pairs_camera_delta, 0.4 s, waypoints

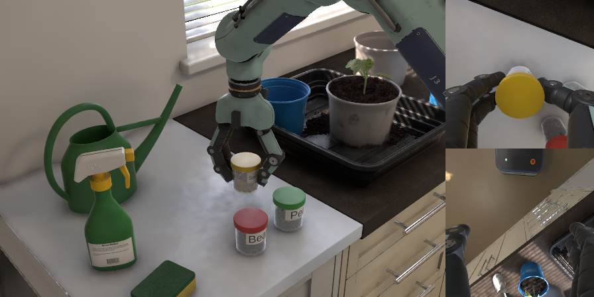R 662 -187 970, 3 86 50, -100 -1 8, 152, tips 0 -92 177, 15 90 178, -15 90 178. L 46 47 1101, 3 86 50, 89 20 -40, 45, tips 0 36 177, 15 -31 178, -15 -31 178. Camera 654, -3 -86 -50

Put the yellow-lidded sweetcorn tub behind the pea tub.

R: position x=+0 y=+0 z=+0 rotation rx=+0.0 ry=+0.0 rz=+0.1 | L: position x=+0 y=+7 z=+4 rotation rx=+0.1 ry=+0.0 rz=+0.0 grip=-15 thumb thumb_x=+0 thumb_y=-16 thumb_z=-4 index index_x=+0 index_y=+13 index_z=-3 middle middle_x=+0 middle_y=+11 middle_z=-3
